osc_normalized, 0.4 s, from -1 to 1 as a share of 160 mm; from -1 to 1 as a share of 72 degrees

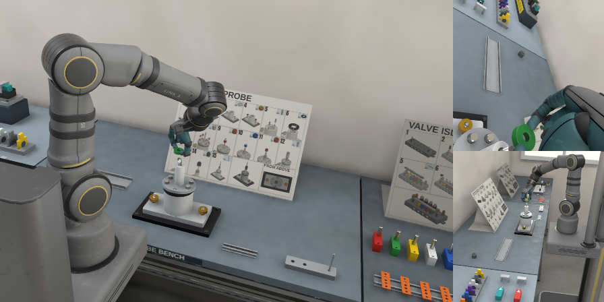R 341 -111 1050, 0 0 -100, 64 77 0, 12, tips 14 22 91, 15 55 92, 5 38 54. Base. Camera -560 -429 1592, 86 18 -48, 26 -96 9

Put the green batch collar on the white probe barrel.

[-0.003, -0.004, -0.001, -0.004, -0.003, -0.002, 1.00, 0.000, 0.000, 0.000, 0.000, 0.000, 0.000, 0.000, 0.000, 0.000, 0.000, 0.000, 0.000]
